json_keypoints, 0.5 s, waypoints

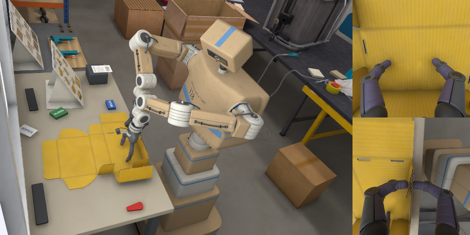R 340 -116 845, 0 0 -100, -100 8 0, 6, tips 0 -14 127, 0 9 127. L 431 -10 818, 21 -1 -98, -6 -100 -1, 93, tips 0 55 146, 0 -54 147. Base. Camera 862 961 1942, -44 -64 -62, -89 41 21
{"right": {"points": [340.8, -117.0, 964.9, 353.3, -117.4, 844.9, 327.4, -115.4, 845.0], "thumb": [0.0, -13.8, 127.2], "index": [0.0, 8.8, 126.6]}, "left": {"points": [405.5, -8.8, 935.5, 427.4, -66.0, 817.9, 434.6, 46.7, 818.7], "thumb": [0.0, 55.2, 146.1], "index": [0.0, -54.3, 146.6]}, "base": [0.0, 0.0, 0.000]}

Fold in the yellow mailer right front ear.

{"right": {"points": [342.0, -177.0, 968.9, 371.2, -178.7, 848.8, 311.6, -174.0, 849.1], "thumb": [0.0, -32.4, 131.8], "index": [0.0, 33.2, 129.5]}, "left": {"points": [405.8, -5.4, 923.3, 427.0, -56.0, 805.8, 433.3, 41.7, 805.7], "thumb": [0.0, 51.4, 147.1], "index": [0.0, -51.8, 148.4]}, "base": [0.4, 0.4, 0.000]}
